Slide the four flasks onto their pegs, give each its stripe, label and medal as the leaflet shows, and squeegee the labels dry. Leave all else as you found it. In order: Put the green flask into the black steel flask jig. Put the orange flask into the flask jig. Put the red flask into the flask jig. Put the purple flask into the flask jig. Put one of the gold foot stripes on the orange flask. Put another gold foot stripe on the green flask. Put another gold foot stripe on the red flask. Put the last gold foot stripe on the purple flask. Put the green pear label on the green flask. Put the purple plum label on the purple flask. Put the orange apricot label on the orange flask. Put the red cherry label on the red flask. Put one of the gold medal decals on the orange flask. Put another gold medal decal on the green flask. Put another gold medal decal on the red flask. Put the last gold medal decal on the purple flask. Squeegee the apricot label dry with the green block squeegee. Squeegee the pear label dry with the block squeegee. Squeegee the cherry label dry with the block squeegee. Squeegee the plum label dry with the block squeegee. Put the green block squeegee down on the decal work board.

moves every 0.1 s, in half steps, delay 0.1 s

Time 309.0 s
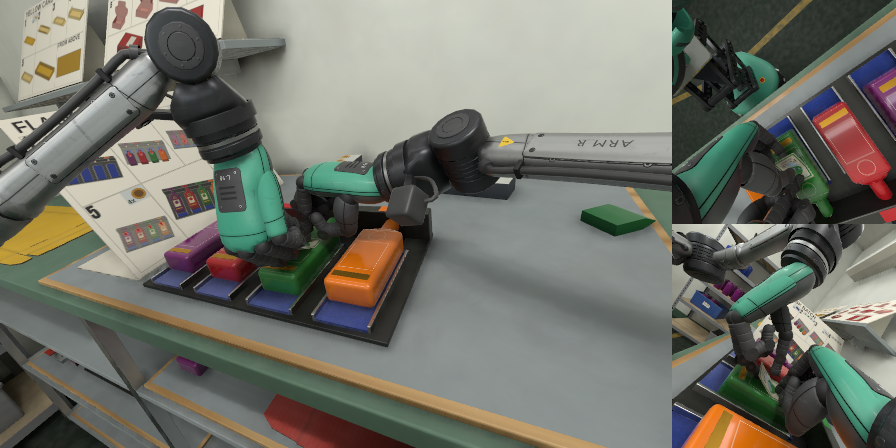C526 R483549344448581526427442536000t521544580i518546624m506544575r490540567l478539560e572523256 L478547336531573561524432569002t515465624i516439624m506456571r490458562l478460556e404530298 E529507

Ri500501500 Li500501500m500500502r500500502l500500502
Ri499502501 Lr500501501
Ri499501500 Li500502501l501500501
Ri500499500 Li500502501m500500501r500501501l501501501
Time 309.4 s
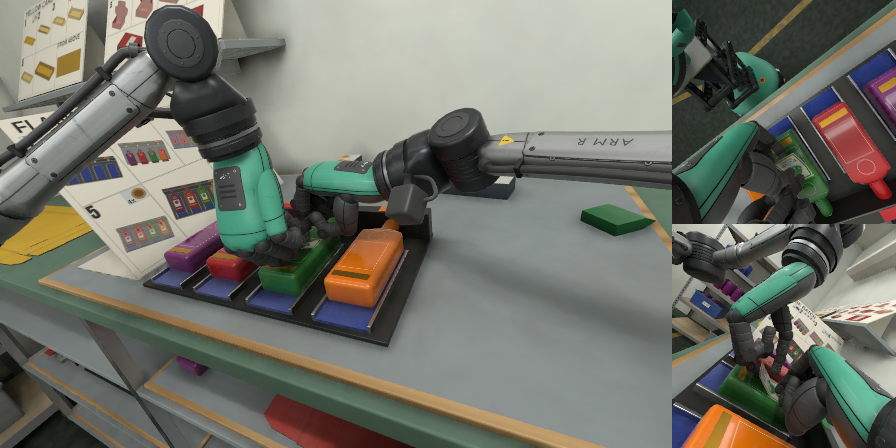C526 R483549344448582526427442536000t521544580i517547624m506544575r490540567l478539560e572523256 L478546336531573561524432569002t515465624i516439625m507456573r490458564l478460558e404530298 E529507

Li500502501
Li500502500r500501501
Ri500501500
R500504500
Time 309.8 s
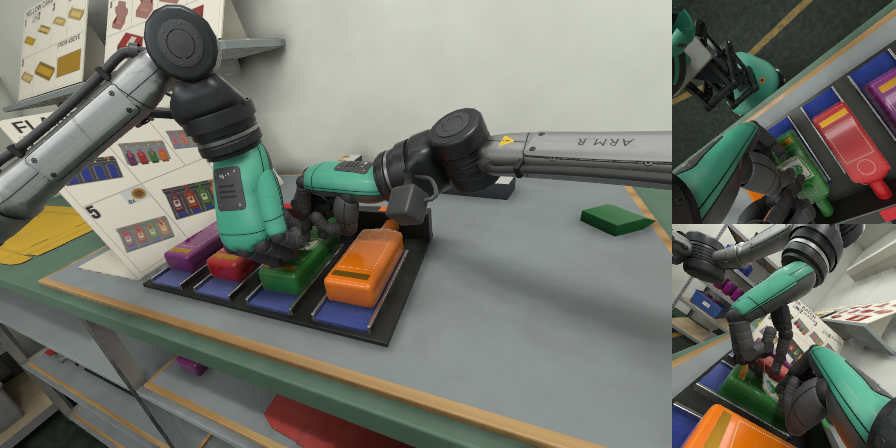C526 R483549345448582526427442536000t521544580i517547624m506544575r490540567l478539560e572523256 L478546336531573561524432569001t515465624i516441626m507456574r490459565l479461559e404530298 E529507

R500506500i499502501 Li500501500
hold
R498508502
hold
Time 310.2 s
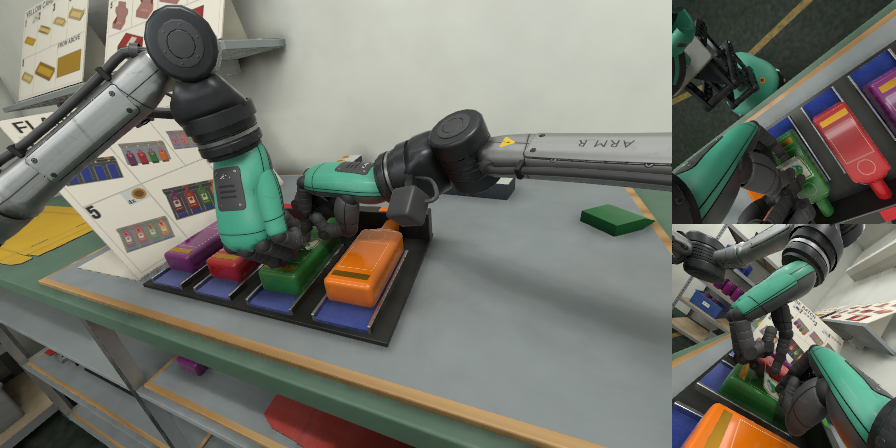C526 R483550345448581526427442536000t521544580i517548625m506544575r490540567l478539560e572523256 L478546336531573561524432569001t515465624i516442626m507456574r490460566l479461559e404530298 E529507

hold
Ri500499500 L498500500
L498500498i500499500
R500508504 L498500498
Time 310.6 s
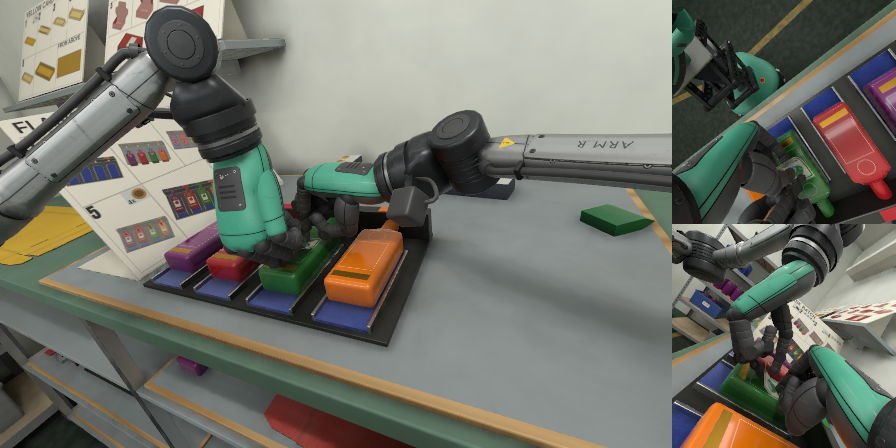C526 R483550345448581526427442536000t521544580i517548625m506544575r490540567l478539560e572523256 L478546336531573561524432569000t515465624i516443626m507456574r490460566l479461559e404530298 E529507

Ri499500500 L498498498
R500508504 L498498496
hold
R500508506 L498498496
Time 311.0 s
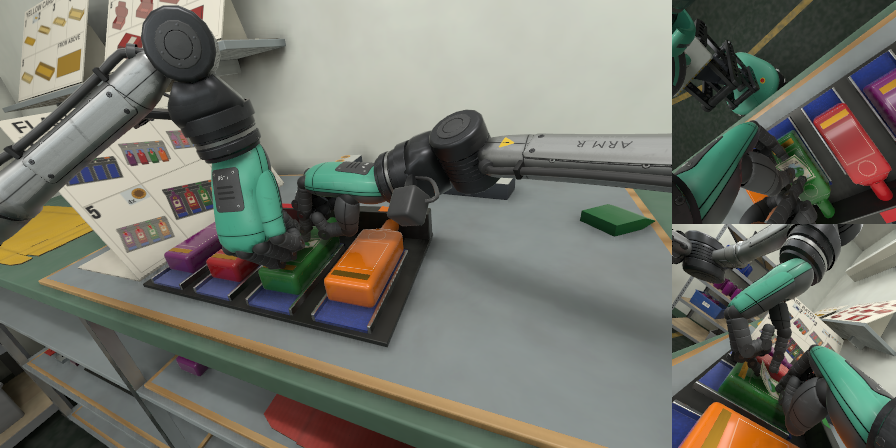C526 R483550345448581526427442536000t521544580i517548625m506544575r490540567l478539560e572523256 L477546336531573561524432569001t515465624i516442626m507456574r490460566l479461559e403530298 E529507

L498498494i500499499
L496498494
R502508504 Li499499500
hold
